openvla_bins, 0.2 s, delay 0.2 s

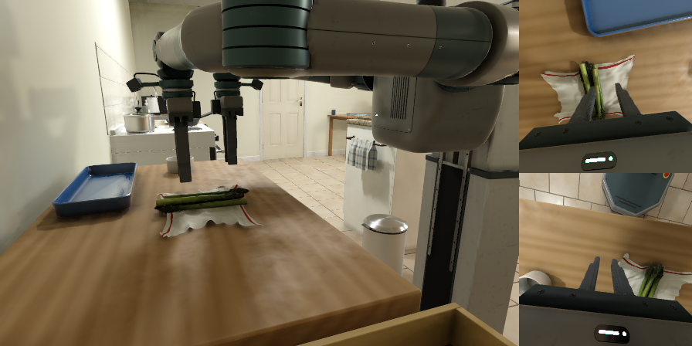R -78 -39 837, 2 97 25, 30 23 -92, 28. L -169 2 691, 3 97 24, -30 -22 93, 47. Base. Camera 235, -2 -97 -24

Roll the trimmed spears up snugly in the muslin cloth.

126 131 123 128 128 128 48 119 127 137 128 128 128 59 128 128 128
